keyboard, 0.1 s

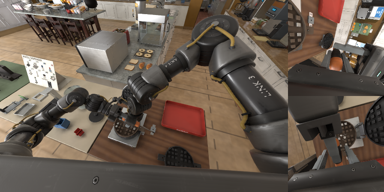R -78 501 228, -29 95 10, 31 0 95, 54. L -75 501 227, 86 43 -27, 41 -90 -14, 29. Base. Camera 1612, 0 78 63, 100 0 0

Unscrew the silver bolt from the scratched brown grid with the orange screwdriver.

R> x1 L> x29
